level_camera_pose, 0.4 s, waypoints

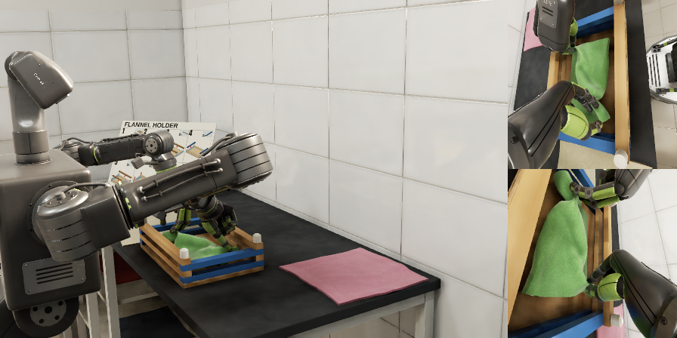R -84 498 1378, 42 91 -1, 1 1 100, 0, tips 11 39 125, 16 54 126, 6 45 63, -10 43 56, -22 42 51. L -245 472 1496, -31 93 18, -82 -36 44, 22, tips 15 -28 124, 24 -66 126, 6 -65 125, -10 -40 66, -21 -40 59. Base. Camera 549, -1 21 98, 100 3 0
R479624595542591499501501600000t500500500i500500500m500500500r500500500l500500500 L439618624469593518418464544022t500500500i500500500m500500500r500500500l500500500 B500500500

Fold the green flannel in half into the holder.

R480624593542591499501501600001t506527489i505475489m500500501 L437621624468591527431458559022l499500500
